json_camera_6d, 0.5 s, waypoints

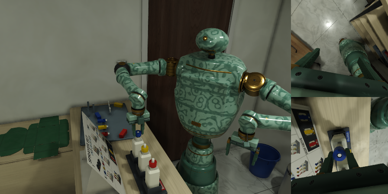R -39 189 1148, -1 91 42, 92 -15 36, 34. L 457 292 1050, -1 91 42, -82 -26 52, 110. Base. Camera 1694, 1 -91 -42
{"right": {"position": [-0.039, 0.189, 1.148], "rotation": [-0.387, -0.394, 0.833, 0.922, -0.152, 0.357], "gripper": 0.034}, "left": {"position": [0.457, 0.292, 1.050], "rotation": [-0.576, 0.340, -0.743, -0.817, -0.255, 0.516], "gripper": 0.110}, "base": [0.000, 0.000, 0.000]}

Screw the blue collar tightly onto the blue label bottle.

{"right": {"position": [-0.040, 0.190, 1.150], "rotation": [0.061, -0.422, 0.905, 0.998, 0.040, -0.049], "gripper": 0.000}, "left": {"position": [0.458, 0.292, 1.050], "rotation": [-0.576, 0.340, -0.744, -0.817, -0.255, 0.516], "gripper": 0.110}, "base": [0.000, 0.000, 0.000]}
